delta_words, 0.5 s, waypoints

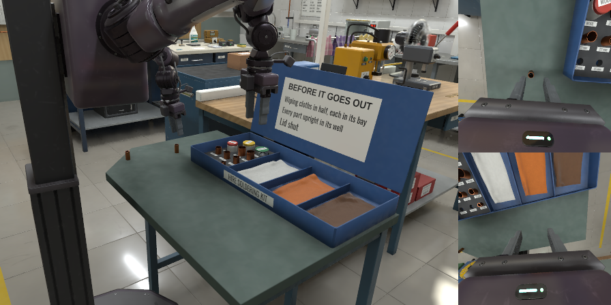R 81 280 952, -1 100 0, 49 0 -87, 53. L -188 467 1365, 14 98 10, 60 0 -80, 36. Base. Camera 562, 1 37 93, 100 -3 0

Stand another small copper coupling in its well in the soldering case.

R right 0 L left 7 down 17 away 7 tipaway 0 B500500500
